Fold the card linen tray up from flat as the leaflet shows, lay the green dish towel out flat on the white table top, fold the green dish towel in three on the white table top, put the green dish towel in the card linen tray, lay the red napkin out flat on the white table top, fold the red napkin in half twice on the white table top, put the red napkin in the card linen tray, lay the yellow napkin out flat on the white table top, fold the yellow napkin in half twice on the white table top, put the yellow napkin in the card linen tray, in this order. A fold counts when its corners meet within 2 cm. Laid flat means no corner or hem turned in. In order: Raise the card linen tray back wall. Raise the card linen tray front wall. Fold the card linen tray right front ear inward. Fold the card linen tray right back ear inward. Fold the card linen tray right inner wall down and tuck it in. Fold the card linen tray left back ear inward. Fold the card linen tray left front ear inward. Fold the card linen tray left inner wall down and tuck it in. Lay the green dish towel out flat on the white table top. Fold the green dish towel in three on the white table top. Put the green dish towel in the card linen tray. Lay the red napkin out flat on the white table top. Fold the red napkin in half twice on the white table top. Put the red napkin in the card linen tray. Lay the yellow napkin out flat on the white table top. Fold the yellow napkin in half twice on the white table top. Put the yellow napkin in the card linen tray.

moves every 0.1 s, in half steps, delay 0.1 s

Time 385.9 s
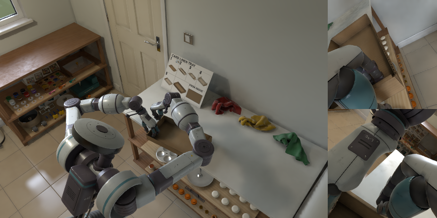C545 R468852581500600500413500550000t519553652i526565655m506561653e533805467 L453867559500600500417500556032t521468653i530416654m506416654e322822585

R500512500t505526488i500480491m500493496
R500512500
R500514500t504524489i499481491m501494497
R502514500t504525489i499480491
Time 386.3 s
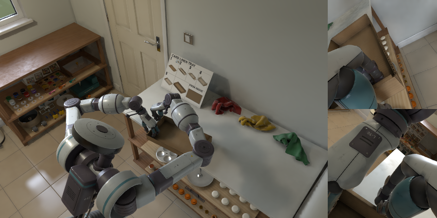C545 R468854581500600500413500550000t521554652i530565655m505561653e533806467 L453867559500600500417500556032t521468653i530416654m506416654e322822585

R502514500t505527488i499479491m501494497
R500516502t506529487i501475490m501493496
R500520502t506525489i503478491m501494497
R498524500t504521492i500482493m500496498 L500502502
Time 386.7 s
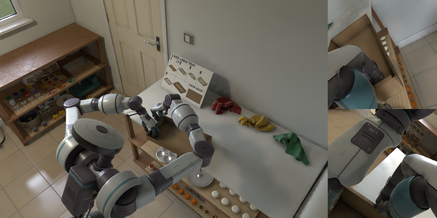C545 R468855581500600501413500550000t520554652i529564655m506561653e533807467 L453867559500600500417500556032t521468653i530416654m506416654e322822585

R498530500t503516494i497487495m500497499
R498534500t503514495i495490496m500498499e500510500
R500502502t504515494i496489495m500497499
Rt504516494i498487494
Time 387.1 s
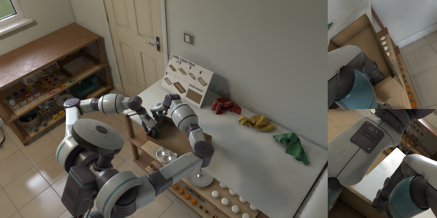C545 R468855581500600501413500550000t520554652i531563655m506561652e533807467 L453867559500600500417500556032t521468653i530416654m506416654e322822585

Rt504517493i499486494
Rt504517494m501496498
Rt504517493i499485494
Rt505518493
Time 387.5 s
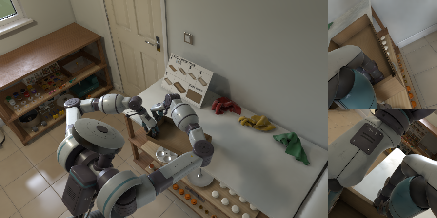C545 R468855581500600500413500550000t519554652i530563655m505562653e533806467 L453867559500600500417500556032t521468653i530416654m506416654e322822585

R500496500 Li500501500m500502500
R502476498500504500500t504511496i499491496m500499499 Lt500496500i500504500m500505500
R501454496500508500500t503502499i500498498m500502500 Lt500494500i500506500m500507500
R506440497500510500500t502493501i500506500m500507501 Lt500491500i500509500m500505500
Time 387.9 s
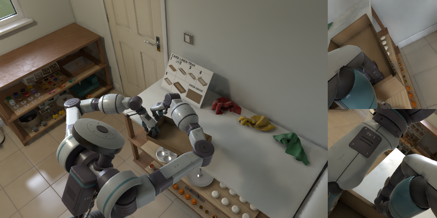C545 R468852581500600500414500552000t519554652i530564655m506562653e533806467 L453868560500600500417500556027t521466653i530418654m506419654e322822585

R506444499500510500500t502496501i500502500m500504501 Lt500497500i500505500m500505500
R510452500500512500500t502493501i500505500m500506501 Lt500498500i500505500m500505500
R512460498500512500500i500502500m500502501 Lt500498500i500505500m500505500
R517468495500516502500t500494500i500506500m500505500e511474482 Lm500505500
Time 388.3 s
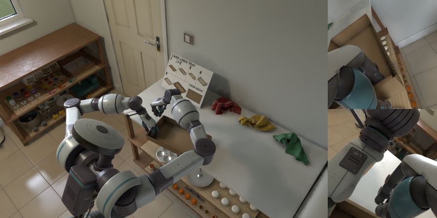C545 R469841580500600500419500558000t521548653i530568655m506569654e534800465 L453867559500600500417500556015t521461653i530425655m506425655e322822585

R521472493500518502500t500498500i500502500m500502500 Lt500497500i500505500m501500500
R529474490500520500500t500496500i500504500m500505500 Lt500497500i500505500m500498500
R536476484500520500500t500498500i500502500m500502500 Lt500496500i500506500m500498500
R547476479500522500500t500495500i500505500m500505500 Lt500498500i500502499m500502500
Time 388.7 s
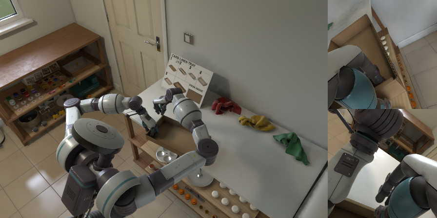C545 R474836579500600500427500568008t521544653i530572655m506573654e537795461 L453867559500600500417500556010t521458653i530430655m506426655e322822585

R555474473500524500500t500498500i500502500m500501500e527476449 L499502504t501493498i499505497m500504499
R566474468500524500500t500495500i500504500m500504500e528474443 L495500519t501488496i499508496m500506498
R573474465500524500500t500498500i500502500m500502500e529476437 L492500538500502500500t501488496i499509496
R581478461500526500500t500495500i500505500m500505500e528482433 L489500548500504500500t501488497i500510497m500504499
